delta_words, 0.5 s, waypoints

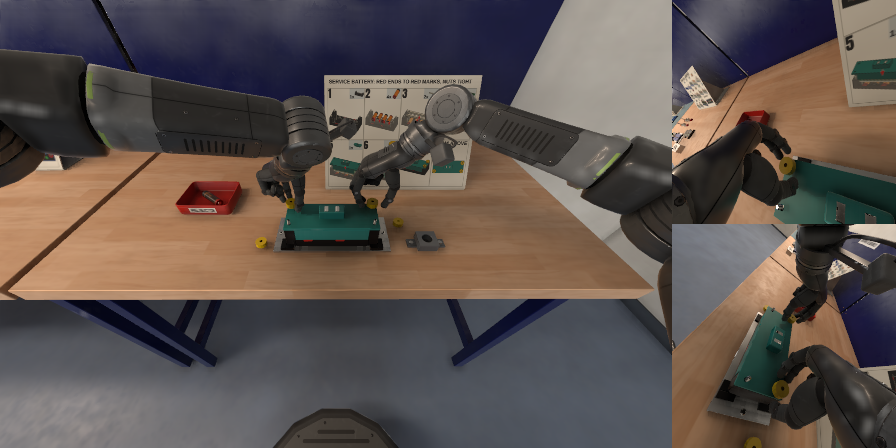R 85 328 395, 0 100 0, -98 0 20, 34, tips 15 22 124, 24 71 125, 6 71 125, -10 40 66, -21 39 60. L -101 327 395, 0 100 1, 65 1 -76, 34, tips 14 -22 124, 24 -71 126, 6 -71 125, -10 -41 66, -22 -39 59. Base. Head 0 36. Camera 412, 0 71 70, 100 0 0

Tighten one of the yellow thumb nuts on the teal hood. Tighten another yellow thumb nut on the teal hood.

R right 1 away 1 ccw 64 open 1t500500500m500501500r500500500l500500500 L right 1 ccw 64 open 1t500500500i499499500m500500500r500500499l500500500 B500500500
